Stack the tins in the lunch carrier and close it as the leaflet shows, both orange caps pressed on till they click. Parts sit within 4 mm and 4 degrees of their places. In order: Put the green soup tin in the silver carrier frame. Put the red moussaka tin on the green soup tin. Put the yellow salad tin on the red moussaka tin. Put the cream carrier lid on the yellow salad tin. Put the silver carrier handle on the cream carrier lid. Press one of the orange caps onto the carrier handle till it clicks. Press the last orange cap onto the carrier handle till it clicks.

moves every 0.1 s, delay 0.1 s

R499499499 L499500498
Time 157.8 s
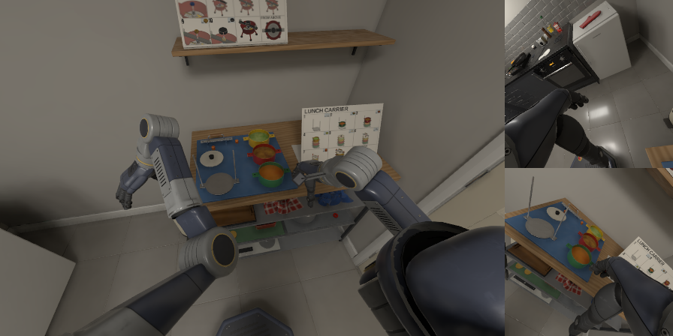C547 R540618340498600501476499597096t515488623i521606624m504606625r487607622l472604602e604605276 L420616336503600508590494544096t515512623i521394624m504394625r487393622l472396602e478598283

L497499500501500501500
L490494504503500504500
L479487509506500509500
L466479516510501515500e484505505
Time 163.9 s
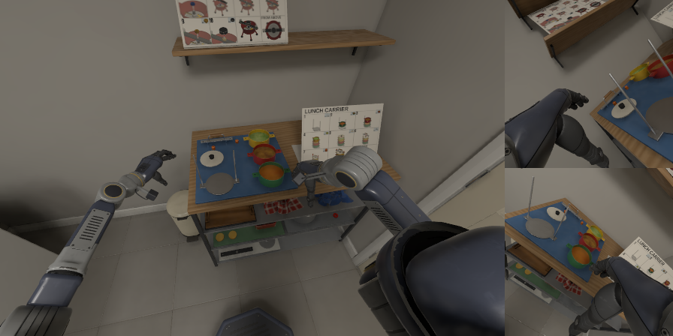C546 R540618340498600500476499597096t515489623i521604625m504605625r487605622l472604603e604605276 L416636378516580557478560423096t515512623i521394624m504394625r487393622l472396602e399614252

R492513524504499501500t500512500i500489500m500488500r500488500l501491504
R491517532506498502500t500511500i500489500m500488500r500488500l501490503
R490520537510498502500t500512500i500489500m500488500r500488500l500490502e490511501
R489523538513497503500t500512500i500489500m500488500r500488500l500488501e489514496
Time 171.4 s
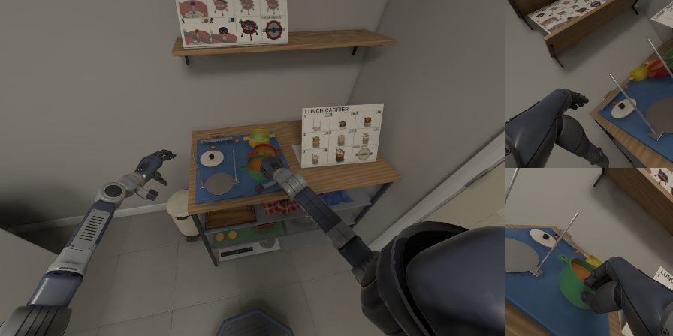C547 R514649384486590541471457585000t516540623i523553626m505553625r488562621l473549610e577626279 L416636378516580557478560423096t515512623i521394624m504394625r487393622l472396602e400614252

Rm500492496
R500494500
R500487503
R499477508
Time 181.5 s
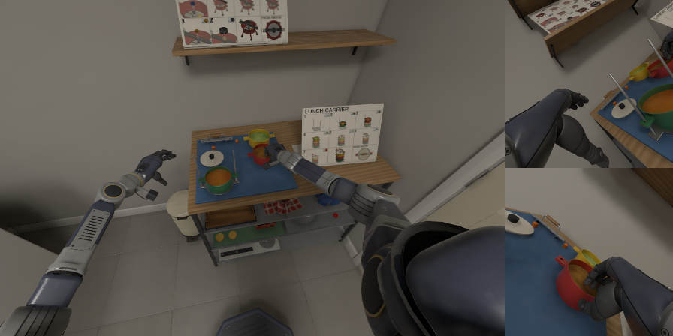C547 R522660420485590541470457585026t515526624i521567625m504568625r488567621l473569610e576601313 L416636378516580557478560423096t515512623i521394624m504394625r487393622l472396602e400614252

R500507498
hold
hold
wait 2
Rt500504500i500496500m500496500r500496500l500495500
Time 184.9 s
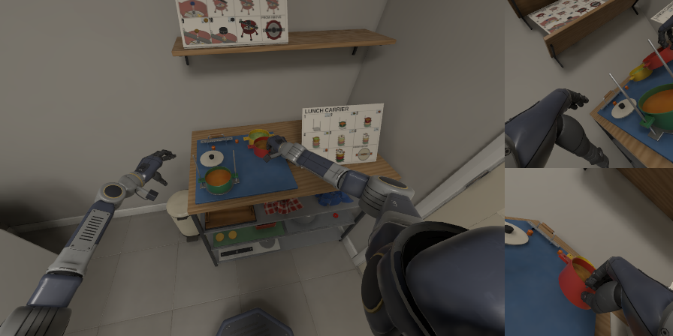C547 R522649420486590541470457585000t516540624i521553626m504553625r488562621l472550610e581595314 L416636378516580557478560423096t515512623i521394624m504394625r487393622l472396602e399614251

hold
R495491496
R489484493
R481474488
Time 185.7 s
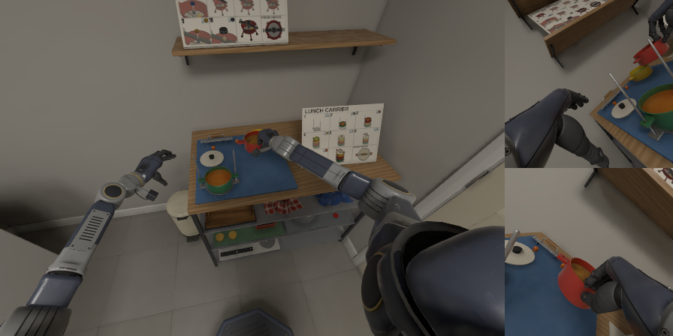C547 R509634412485590541470456585000t516540624i522553626m504553625r488563621l472550610e582596313 L416636378516580557478560423096t515512623i521394624m504394625r487393622l472396602e400614251

R471460479503499500500
R470461478
R470462477503499501500e489490511
R469465474503499501500e488490511
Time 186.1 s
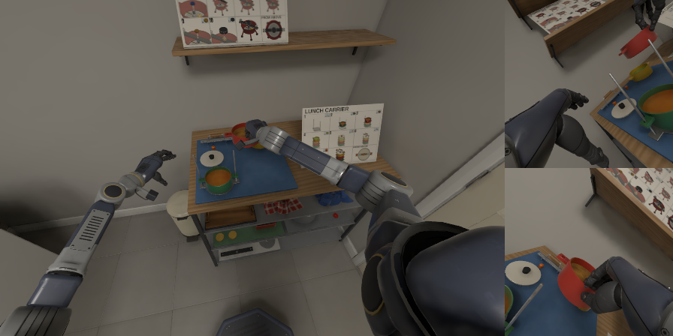C547 R496617403485589543469454583000t516540624i522553626m504553625r488563621l472550610e580593316 L416637378516580557478560423096t515512623i521394624m504394625r487393622l472396602e400614251

R467470471504499500500e484494511
R465479467504499500500e480499510
R464486465503499501500e477503508
R464495463502499501500e475506506
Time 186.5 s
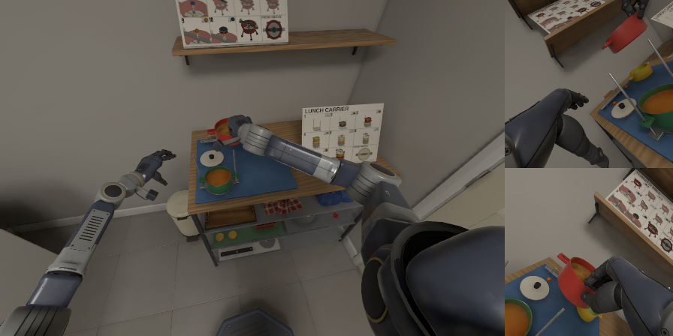C547 R481606391484587547468451581000t516540624i522553626m504553625r488563621l472550610e574589321 L416636378516580557478560423096t515512623i521394624m504394625r487393622l472396602e400614251

R466503463e474509504
R473516468502500500500e478514499
R481526476e484517495
R490526486t503527487m500491495e492515494
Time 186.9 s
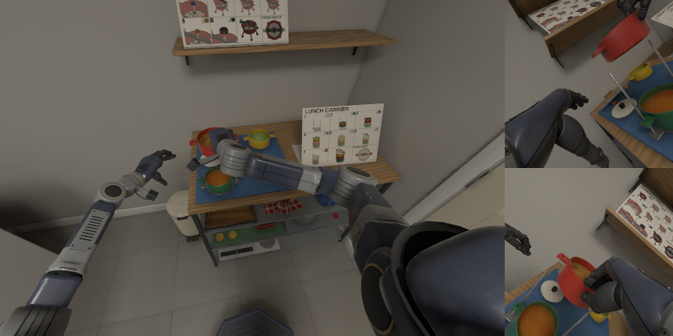C547 R468611377484586548468449580000t516540624i522553626m504553625r488563621l472550610e564594322 L416637378516580557478560423096t515512623i521394624m504394625r487393622l472396602e400614252

R497519495e498510495
R501509499
hold
R501497498502499501500
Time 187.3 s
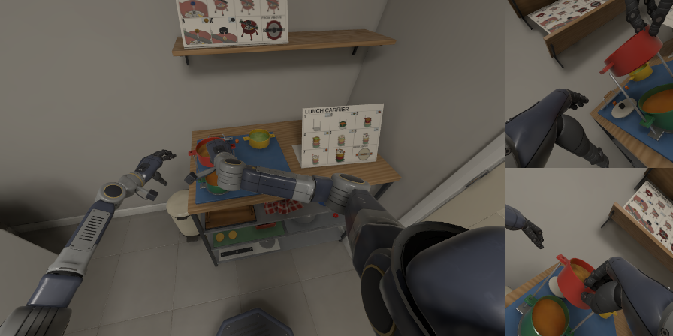C547 R466619375484586548468450580000t516540624i522553626m504553625r488563621l472550610e561599320 L416637378516580557478560423096t515512623i521394624m504394625r487393622l472396602e400614251

R501497498
hold
R501499499
R502502499500502502500
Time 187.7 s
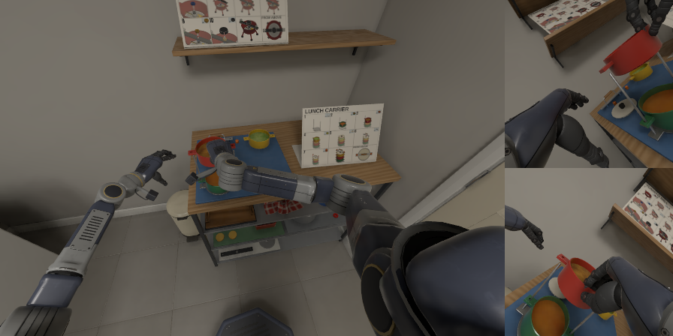C547 R466618375483586549467449579000t516540624i522553626m504553625r488563621l472550610e562599320 L416636378516580557478560423096t515512623i521394624m504394625r487393622l472396602e400614252

R502506500500502503500
R502509500501502503500
R502511499501501502500
R501511499
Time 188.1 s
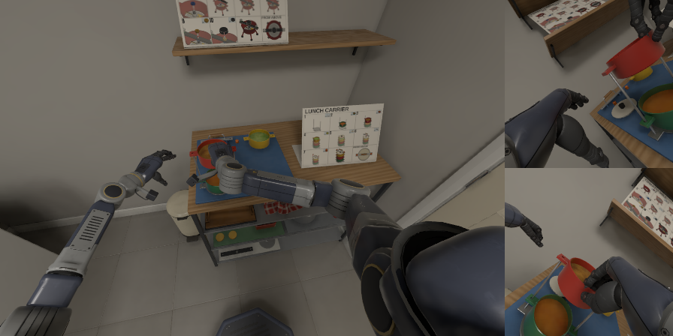C547 R466622375482586548471448581000t516540624i522553626m504553625r488563621l472550610e562601318 L416637378516580557478560423096t515512623i521394624m504394625r487393622l472396602e400614252

R501509499
R501505498
hold
hold
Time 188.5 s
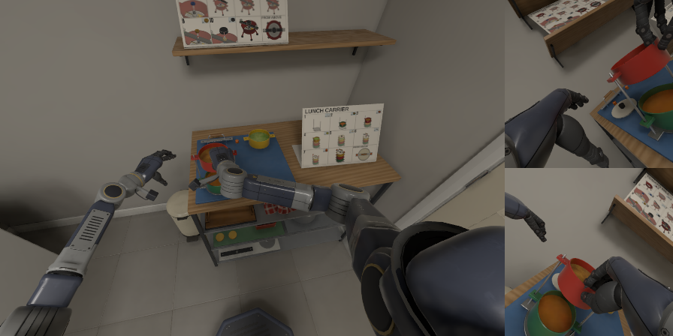C547 R466627375481586548471449581000t516540624i522553626m504553625r488563621l472550610e562604316 L416637378516580557478560423096t515512623i521394624m504394625r487393622l472396602e400614252

hold
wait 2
R502497499
hold
hold
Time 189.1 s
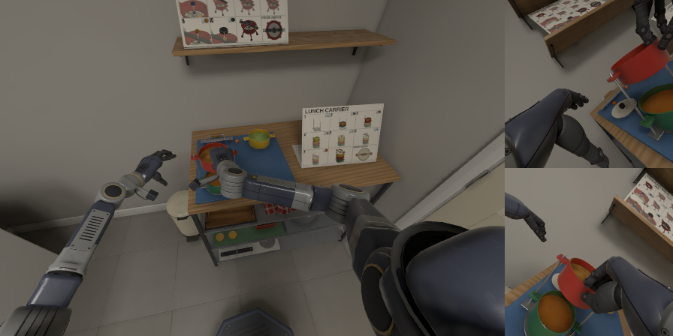C547 R467626376481586548471449581000t516540624i522553626m504553625r488563621l472550610e562604316 L416637378516580557478560423096t515512623i521394624m504394625r487393622l472396602e400614252

hold
R501505498e500500500
R501514499500500501500t504527487i497480490m501491494
R501526499
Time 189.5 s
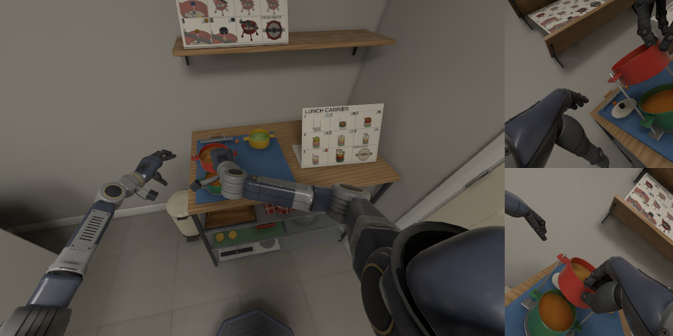C547 R467628376481586548471448581000t516540624i522553626m504553625r488563621l472550610e562604316 L416637378516580557478560423096t515512623i521394624m504394625r487393622l472396602e400614252

R501534498
R501535498e497512491
R501531499
R501522498
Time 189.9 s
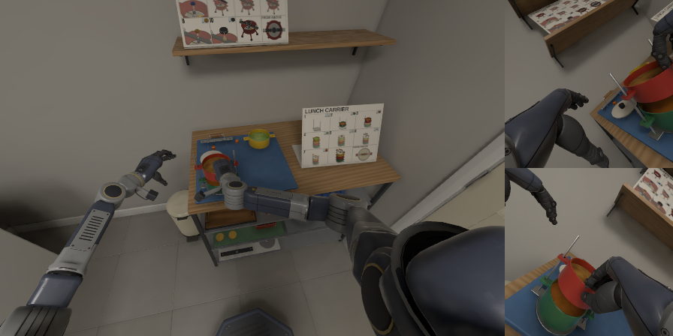C547 R467642376481586547472449581000t515540624i521553626m504553625r488562621l472550610e562609312 L416636378516580557478560423096t515512623i521394624m504394625r487393622l472396602e400614252

R501514498
hold
R501500498
R502498499501500500500
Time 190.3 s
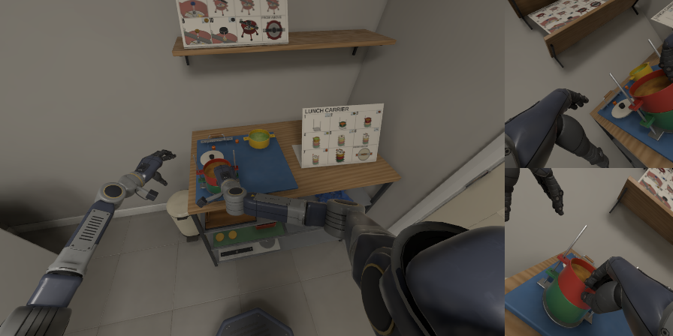C547 R467649376481586547471449581000t515540624i521553626m504553625r488562621l472550610e561612310 L416636378516580557478560423096t515512623i521394624m504394625r487393622l472396602e400614252

hold
R501499499500500500500t503520492i499485494m500493496
R501499499t501507498i500495498m500498499r500499500
R502498499t500499500i500501500m500501500r500501500l500501500
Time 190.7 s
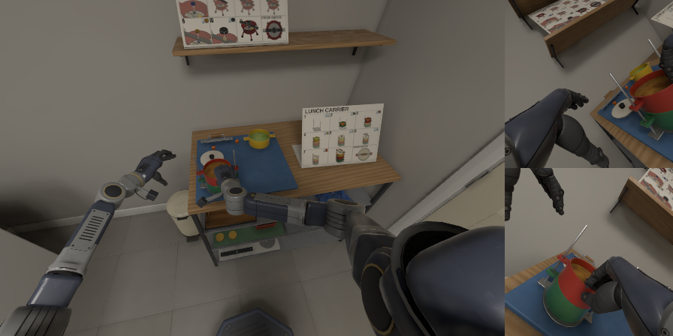C547 R467649376481586547471450581000t515540624i521553626m504553625r488562621l472550610e561612310 L416636378516580557478560423096t515512623i521394624m504394625r487393622l472396602e400614252

Rt500498500i500502500m501502500r500502500l500503500
R502498499t500497500i500503500m500503500r500504500l500504500
R501491499t500497500i500504500m500504500r500504500l500505500
R500483498t500488500i500512500m500511500r500512500l500515500
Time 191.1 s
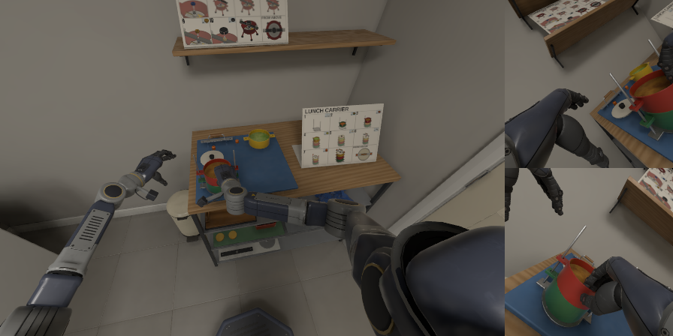C547 R467649376481586547471449581004t515537624i521556626m504556625r488565621l472552610e561612310 L416636378516580557478560423096t515512623i521394624m504394625r487393622l472396602e400614252

R502474492t500488500i500513500m500512500r500511500l500518500e503491507
R505468483499501499500m500510500r500507500
R509470469497502498500r500499500l500507499
R512478458495503498500r500496500e506501497
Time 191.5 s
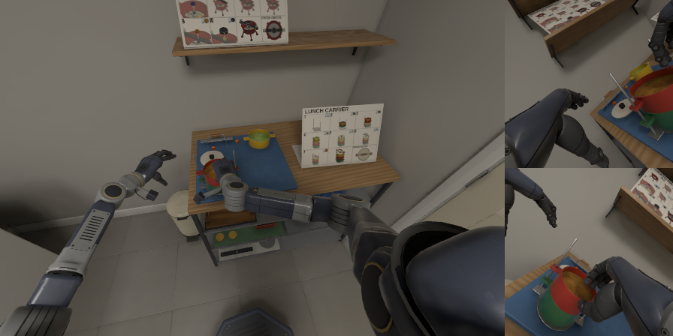C547 R468639372482586547471450582029t515525624i521569626m504568625r488577621l472570610e563609312 L416637378516580557478560423096t515512623i521394624m504394625r487393622l472396602e400614252

R513494454495503497500r500494500e505506493
R513508457495503497500e503511489
R509515470
R505516483498501499500
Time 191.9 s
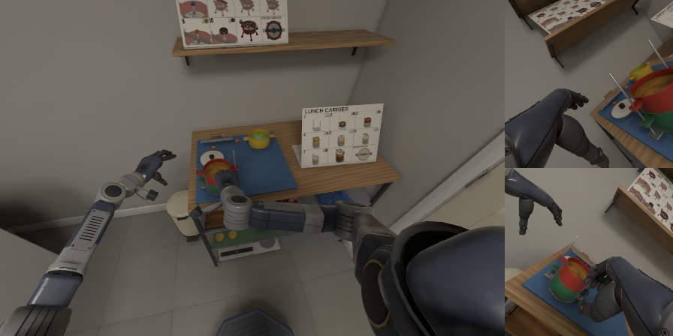C546 R474636352487590541473457586031t515524624i521570626m504570625r488570621l472572609e566612309 L416636378516580557478560423096t515512623i521394624m504394625r487393622l472396602e400614252

R502510492
hold
hold
R500500499
R502500499t500503500i500497499m500497500r500498500l501498500
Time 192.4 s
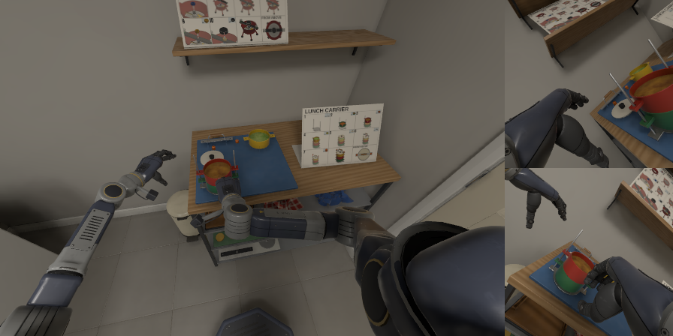C547 R474639350488591540474458587031t515524624i521570626m504570625r488570621l472572609e567614306 L416636378516580557478560423096t515512623i521394624m504394625r487393622l472396602e400614252

R509498500t500505500i500495499m500499500
R519495502t500502500i500498500m500498500
R532491504500501500500t500505499i500497499m500498499l500499500e528494493
R544489505500503500500t500499500i500501500m500499500e536490489
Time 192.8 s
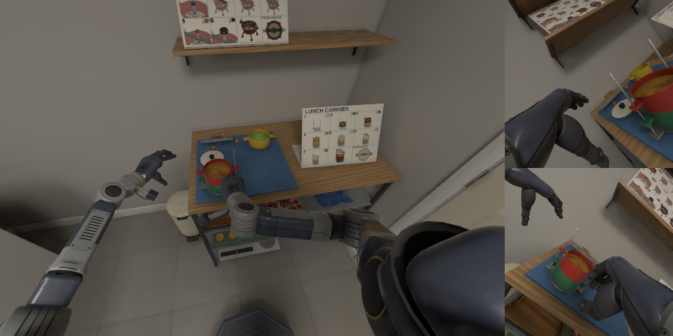C547 R480638350488591540474458587025t515527624i521567625m504568625r488568621l473570609e571614304 L416636378516580557478560423096t515512623i521394624m504394625r487393622l472396602e400614252

R550487505500505500500e539489485
R551485506500505500500e539487482
R551484506499505500500e538484480
R551484506499505500500e536481478
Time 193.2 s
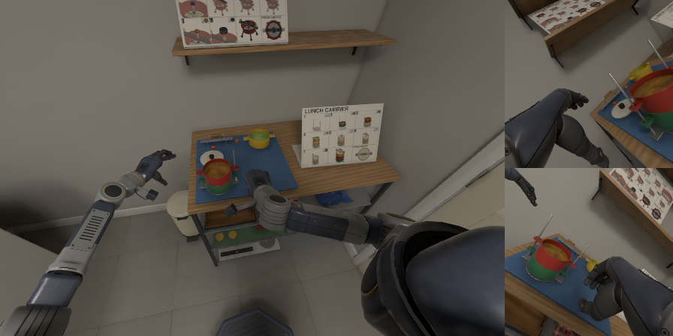C547 R502632353490591541480458588026t515527624i521567625m504568625r488568621l473570609e587609298 L416636378516580557478560423096t515512623i521394624m504394625r487393622l472396602e399614252

R551486506500505499500e535480475
R551488506500505499500e533479472
R552492506500505500500e532478467
R552498506500505500500e528478464
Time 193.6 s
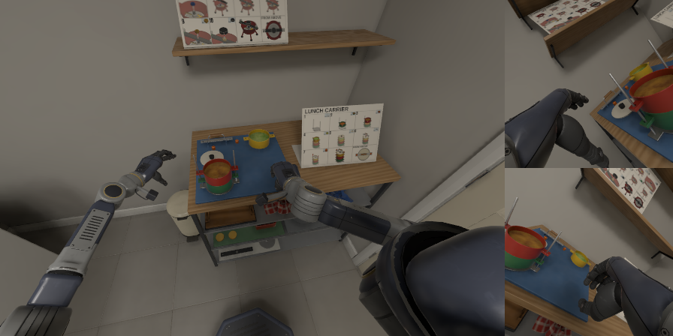C547 R524627356494591541486459590026t515527624i521567625m504568625r488568621l473570609e603601286 L416636378516580557478560423096t515512623i521394624m504394625r487393622l472396602e400614252

R550505506499504500500
R545511505499503500500
R530515503500502500500
R514516501
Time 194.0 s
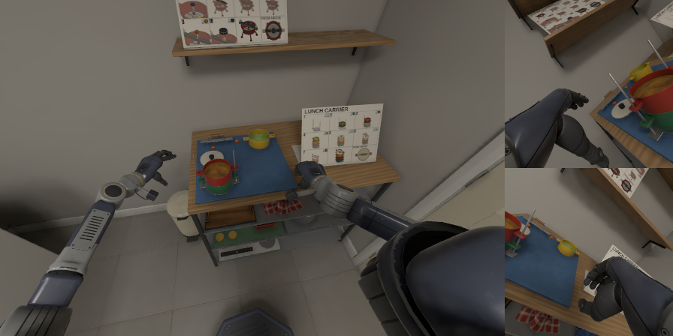C546 R545630359496591540492459591026t515527624i521567625m504568625r488568621l473570609e613592270 L416637379516580557478560423096t515512623i521394624m504394625r487393622l472396602e399614252

R505510500
hold
hold
hold
B502498503
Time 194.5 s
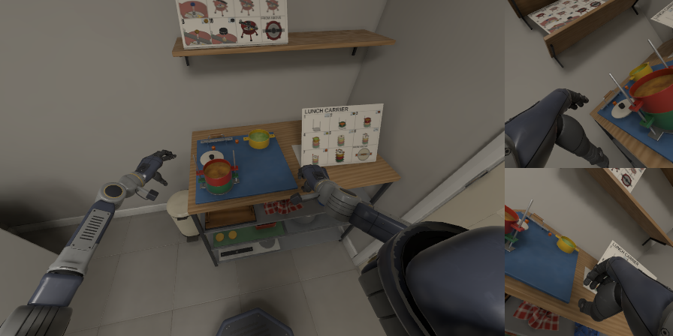C546 R547634359496591541492459591026t515527624i521567625m504568625r488568621l473570609e614594265 L416637379516580557478560423096t515512623i521394624m504394625r487393622l472396602e400614252

B508491511
B516481523
B524472534
B532465543
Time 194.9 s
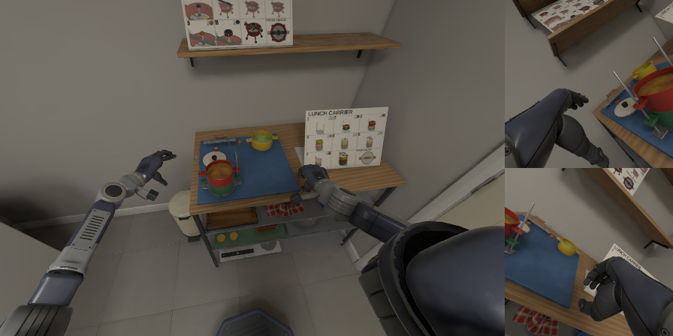C546 R547633360496591541492459591026t515527624i521567625m504568625r488568621l473570609e615594268 L416636380517580558479560423096t515512623i521394624m504394625r487393622l472396602e401614255

B538459550
B541456555
B542455558
B541455557
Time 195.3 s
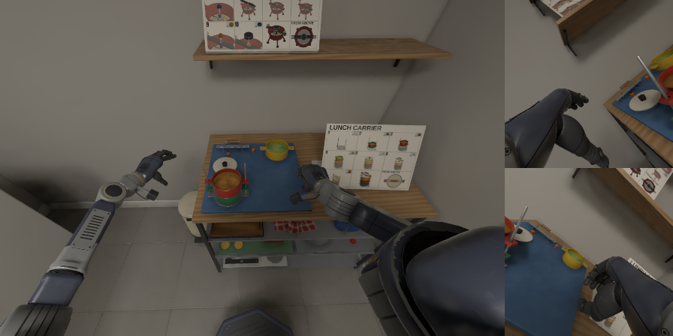C546 R547634360496591541492459591026t515527624i521567625m504568625r488568621l473570609e614594271 L416637379516580557478560423096t515512623i521394624m504394625r487393622l472396602e400614254

B539458553
B534463547
B528469539
B520477529
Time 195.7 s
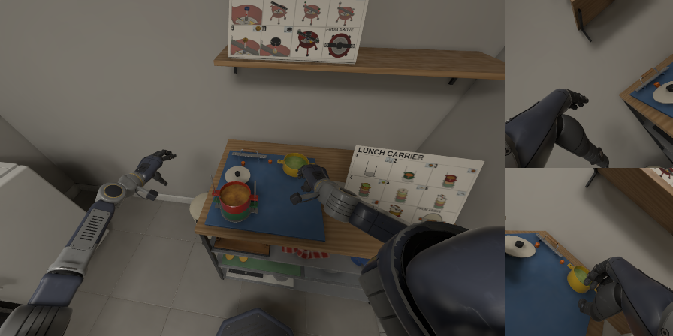C547 R547634359496591540492459591026t515527624i521567625m504568625r488568621l473570609e614594269 L415637378516580557478560423096t515512623i521394624m504394625r487393622l472396602e400614252

B512486517
hold
hold
hold
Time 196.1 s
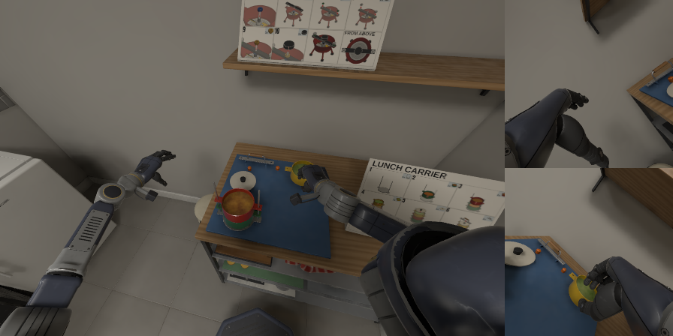C547 R547634358496591540492459591026t515527624i521567625m504568625r488568621l473570609e613594263 L415637377516580557478559423096t515512623i521394624m504394625r487393622l472396602e399614250

hold
hold
hold
hold
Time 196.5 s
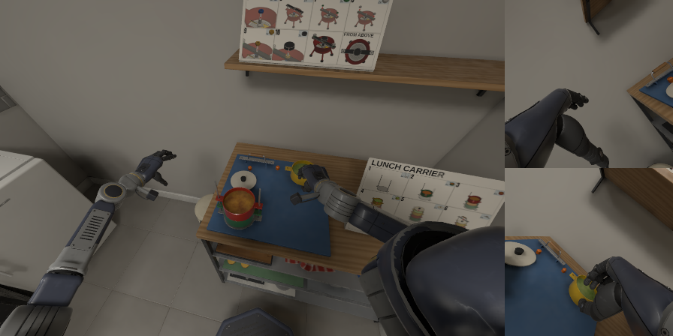C546 R547634360496591541492459591026t515527624i521567625m504568625r488568621l473570609e614594266 L416637379516580557478560423096t515512623i521394624m504394625r487393622l472396602e400614253

hold
hold
hold
R504502505
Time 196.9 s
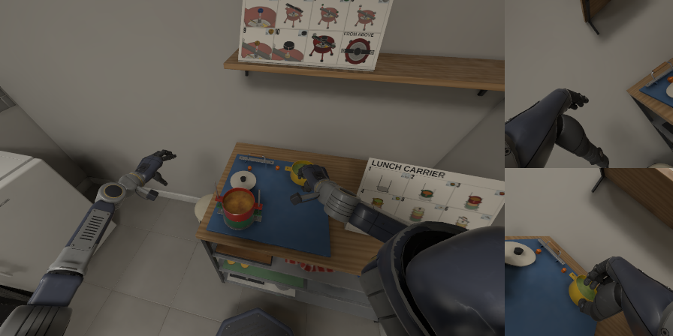C546 R547634359496591541492459591026t515527624i521567625m504568625r488568621l473570609e614594265 L416637378516580557478560423096t515512623i521394624m504394625r487393622l472396602e400614252

R509505514
R516509523500498500500
R521513530500497500500
R525516535500497500500
